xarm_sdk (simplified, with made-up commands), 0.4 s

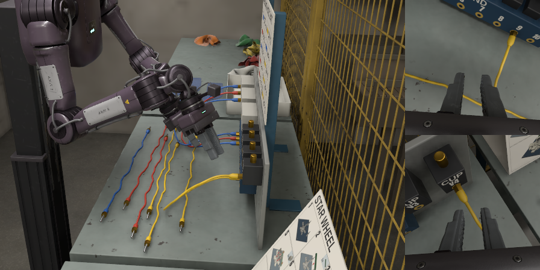R 531 -374 254, 48 -24 -84, -45 -89 0, 20. L 457 -99 152, 54 3 -84, 29 -95 15, 20. Base. Camera 546 -1401 771, -4 91 -42, 100 6 2
right.set_servo_cartesian([530.8, -373.8, 254.2, 179.8, -32.9, -26.4])
right.set_gripper_position(157)
left.set_servo_cartesian([457.3, -99.4, 151.7, 169.8, -31.1, 22.1])
left.set_gripper_position(157)
base.move(0.0, 0.0, 0.0)

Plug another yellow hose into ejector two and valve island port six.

right.set_servo_cartesian([499.5, -352.4, 232.5, 179.7, -32.9, -44.0])
left.set_servo_cartesian([471.2, -10.5, 188.5, 179.2, -32.8, 28.4])
base.move(0.0, 0.1, 0.0)
